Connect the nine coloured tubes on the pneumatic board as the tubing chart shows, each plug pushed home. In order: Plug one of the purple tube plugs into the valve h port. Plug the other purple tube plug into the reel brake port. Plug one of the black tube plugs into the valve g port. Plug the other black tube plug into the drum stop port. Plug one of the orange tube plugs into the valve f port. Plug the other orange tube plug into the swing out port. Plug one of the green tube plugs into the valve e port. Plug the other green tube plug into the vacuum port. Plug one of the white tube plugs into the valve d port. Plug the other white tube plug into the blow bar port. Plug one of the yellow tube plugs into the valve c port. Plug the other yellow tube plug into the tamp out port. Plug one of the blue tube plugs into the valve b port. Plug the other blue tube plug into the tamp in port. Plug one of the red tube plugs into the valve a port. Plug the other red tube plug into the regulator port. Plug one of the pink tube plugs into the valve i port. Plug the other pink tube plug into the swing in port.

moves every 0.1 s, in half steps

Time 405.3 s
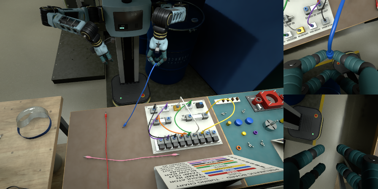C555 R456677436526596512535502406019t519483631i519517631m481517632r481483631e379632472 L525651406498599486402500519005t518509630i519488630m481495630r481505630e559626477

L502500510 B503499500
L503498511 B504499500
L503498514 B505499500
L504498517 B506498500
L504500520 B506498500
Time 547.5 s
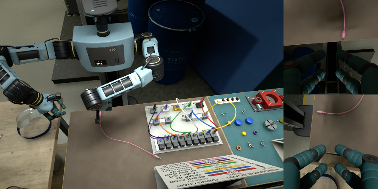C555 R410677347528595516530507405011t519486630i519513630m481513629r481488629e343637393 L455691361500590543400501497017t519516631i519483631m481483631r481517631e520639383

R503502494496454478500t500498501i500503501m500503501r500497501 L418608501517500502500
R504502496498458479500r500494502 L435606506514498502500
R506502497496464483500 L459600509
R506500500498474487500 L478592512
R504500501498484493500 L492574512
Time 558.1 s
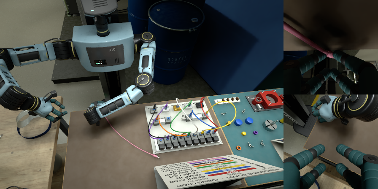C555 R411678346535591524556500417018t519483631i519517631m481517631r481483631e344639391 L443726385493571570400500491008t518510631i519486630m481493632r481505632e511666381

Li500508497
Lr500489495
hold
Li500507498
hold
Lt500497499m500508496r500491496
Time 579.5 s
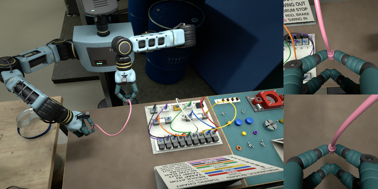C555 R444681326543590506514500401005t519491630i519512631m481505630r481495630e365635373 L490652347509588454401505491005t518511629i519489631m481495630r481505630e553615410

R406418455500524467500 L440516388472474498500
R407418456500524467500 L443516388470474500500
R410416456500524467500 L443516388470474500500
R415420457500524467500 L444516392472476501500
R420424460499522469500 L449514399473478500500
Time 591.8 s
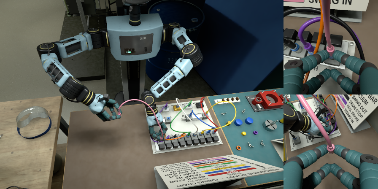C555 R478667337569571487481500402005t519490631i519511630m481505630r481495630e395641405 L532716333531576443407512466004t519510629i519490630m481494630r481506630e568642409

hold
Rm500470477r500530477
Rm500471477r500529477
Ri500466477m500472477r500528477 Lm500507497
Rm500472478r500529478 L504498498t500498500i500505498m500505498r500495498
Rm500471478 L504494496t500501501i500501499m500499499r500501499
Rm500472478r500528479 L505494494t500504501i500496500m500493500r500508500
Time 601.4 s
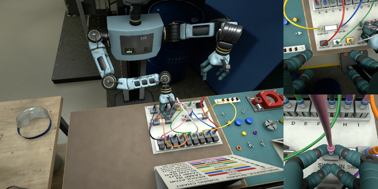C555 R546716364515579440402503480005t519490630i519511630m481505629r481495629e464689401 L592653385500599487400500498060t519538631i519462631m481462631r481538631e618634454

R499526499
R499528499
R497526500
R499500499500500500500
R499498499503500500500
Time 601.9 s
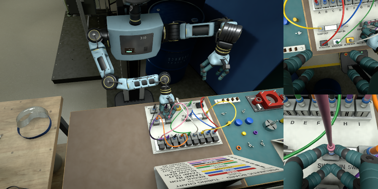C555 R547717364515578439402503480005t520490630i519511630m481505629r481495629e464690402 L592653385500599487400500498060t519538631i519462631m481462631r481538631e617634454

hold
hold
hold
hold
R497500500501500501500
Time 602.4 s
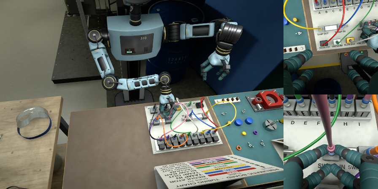C555 R547717364515579440402503480005t519490630i519511630m481505629r481495629e464690402 L592653385500599487400499498060t519538631i519462631m481462631r481538631e617634454

hold
R497498500
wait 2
R497498500t500523487i500468479r500530479
Rt500517491i500475486m500478486r500522486
Rt500504497i500490496m500496497r500504497
Rt500495501i500502501m500509502r500491502
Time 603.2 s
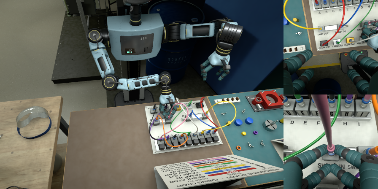C555 R546717364514579440402502480007t519489630i519512630m481506629r481494629e464690402 L592653385500599487400499498060t519538631i519462631m481462631r481538631e617634454

Rt500494501i500504501m500511502r500490502
R499498501i500504501m500511502
Ri500503501m500509502
Rm500506501
R497498503t500499500i500502500m500506501r500498500
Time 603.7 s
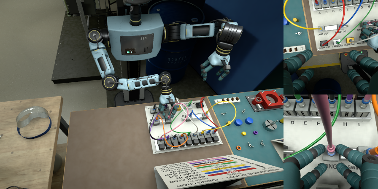C555 R547716364514579440402502480016t519484631i519516631m481518631r481485631e464690402 L592653385500599488400499498060t519538631i519462631m481462631r481538631e618634454

R496492507i500501500r500498500
R495484512
R493470523m500501500
R490456532503500500500t500494500i500506500m500505499r500494500
R488436543509500502500t500482500i500518500m500519498r500482500
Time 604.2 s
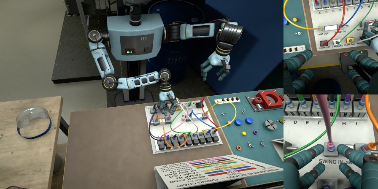C555 R546712367514579441402503480025t519479631i519520631m481524631r481480631e464690402 L592653385500599488400499498060t519538631i519462631m481462631r481538631e617634454

R487420550516500504500t500480500i500520500m500524498r500480500e521474495
R485400557524500506500m500521498e534458493
R485384557533500508500m500514498e537430483
R487374556537500510500m500503500e531382466
R487366550542500511500m500494501e517344458
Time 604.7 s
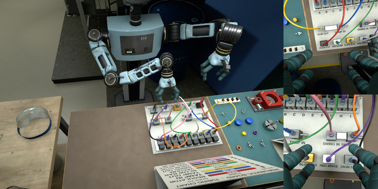C555 R543691378511589456402502480060t519462631i519537631m481547630r481463631e469680399 L592653385500599487400499498060t519538631i519462631m481462631r481538631e617634454

R486362542542500511500m500491502e510326466
R486358536544500511500e506326484 Le500500500
R483360528543500509500e503336500
R474368522539498508500m500498500e492356509
R448392515530492506500e463390502
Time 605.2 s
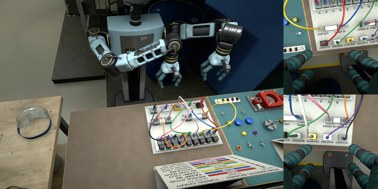C555 R540665384503598482402500479060t519462631i519538631m481539631r481462631e470647395 L592653385500599488400499498060t519538631i519462631m481462631r481538631e618634455

R418420509521484503500e430424487
R385452504511476502500e389448477
R361474500506472500500e357458475
R349486499503470500500e337460486
R344492501501468501500e332460503
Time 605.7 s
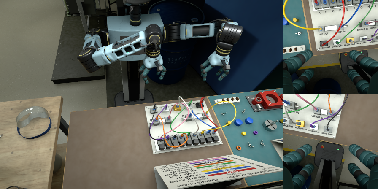C555 R517657384506599488407501463060t519462631i519538631m481538631r481462631e448635391 L592653385500599488400499498060t519538631i519462631m481462631r481538631e617634455

R344494501501468501500e331460521
R343494500501468501500e333464540
R343494500501468501500e340472554
R343494500501468501500e351496559
R344494498501466501500e364518560
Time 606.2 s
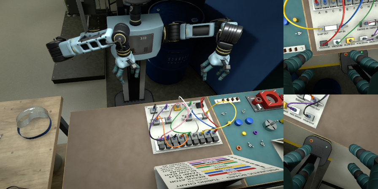C555 R486656384508599489418500443060t519462631i519538631m481538631r481462631e414629398 L592653385500599488400499498060t519538631i519462631m481462631r481538631e618634455

R344494498501466501500
R346494497501468501500
R346496497501468501500
R346496497501468501500
R347496498499468501500
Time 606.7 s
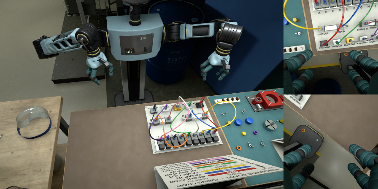C555 R456655382511599491433501426060t519462631i519538631m481538631r481462631e390637411 L592653385500599488400499498060t519538631i519462631m481462631r481538631e618634455

R350494498499468501500
R360494499499470501500e441532579
R385496498500476503500e458516567
R416498499500482503500e471506552
R450498501e484498532
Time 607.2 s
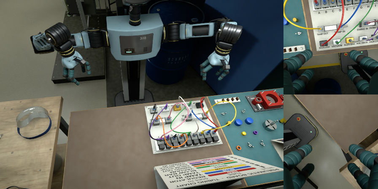C555 R432654382512599493447500415060t519462631i519538631m481538631r481462631e379643426 L592653385500599487400500498060t519538631i519462631m481462631r481538631e618634455

hold
hold
hold
hold
hold
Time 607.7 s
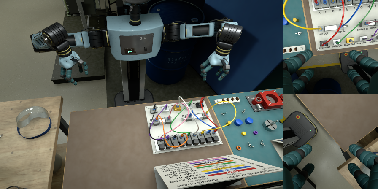C555 R430654382511599493448500415060t519462631i519538631m481538631r481462631e378643428 L592653385500599488400500498060t519538631i519462631m481462631r481538631e618634455

hold
hold
hold
hold
hold
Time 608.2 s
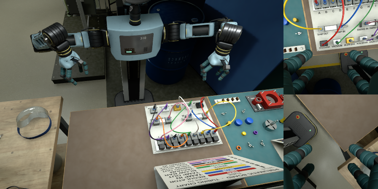C555 R430654382511599493448500415060t519462631i519538631m481538631r481462631e378643428 L592653385500599488400500498060t519538631i519462631m481462631r481538631e618634455

done
